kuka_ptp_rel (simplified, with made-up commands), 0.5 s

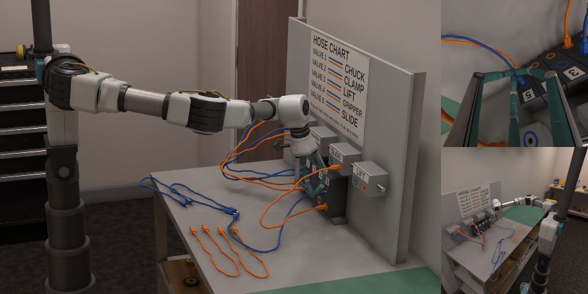R joints 84 36 -97 78 75 -68 20, 749 -240 107, 25 -1 -97, 87 44 22, 3, tips 0 -8 200, 10 2 197, -5 0 198. Torso joints 456. Base. Camera -142 -2156 1025, 27 90 -34, 96 -29 1

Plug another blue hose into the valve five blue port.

PTP_REL {A1 0.05, A2 -0.40, A3 0.15, A4 -0.75, A5 0.22, A6 -0.11, A7 -0.43}
GRIP(0.0)
SET_index({index_x -1.3, index_y 0.0, index_z -0.2})
